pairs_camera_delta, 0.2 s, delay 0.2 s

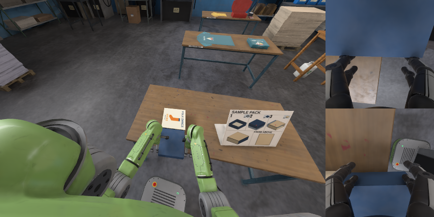R 182 282 800, 1 60 80, -13 80 -59, 111, tips 18 -64 146, 18 64 147, -18 64 147, -18 -64 146. L -48 257 819, 0 59 81, -13 80 -58, 112, tips 19 64 147, 18 -64 147, -18 -64 146, -18 64 147. Base. Camera 851, 0 -61 -79

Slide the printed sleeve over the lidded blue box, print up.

R: position x=-4 y=-1 z=+2 rotation rx=+0.0 ry=-0.2 rz=-0.1 grip=-1 thumb thumb_x=+0 thumb_y=-1 thumb_z=+0 index index_x=+0 index_y=+0 index_z=+0 middle middle_x=+0 middle_y=+0 middle_z=+0 ring ring_x=+0 ring_y=+0 ring_z=+0 | L: position x=+5 y=-2 z=+1 rotation rx=+0.3 ry=+0.1 rz=-0.3 grip=+1 thumb thumb_x=+2 thumb_y=+0 thumb_z=+0 index index_x=+0 index_y=-1 index_z=+0 middle middle_x=+0 middle_y=+0 middle_z=+0 ring ring_x=+0 ring_y=+0 ring_z=+0 | base forward=+0 left=+0 turn_left=+0.0
